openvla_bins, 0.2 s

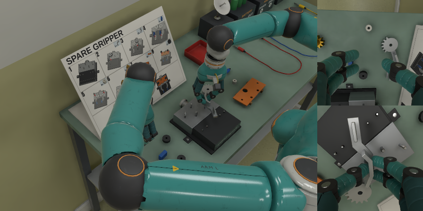R 155 -25 1085, -6 68 73, -99 5 -13, 0, tips 0 -8 145, 12 8 146, -12 8 147. L -58 80 962, -7 62 78, -69 -60 41, 32, tips 0 25 145, 12 -23 147, -12 -23 147. Base. Camera 915, 3 -66 -75

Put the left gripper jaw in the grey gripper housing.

127 145 113 127 84 88 0 128 128 128 128 128 128 128 128 128 128 128 128 128 128 128 65 128 128 128 128 128 128 128 128 128 128 128 128
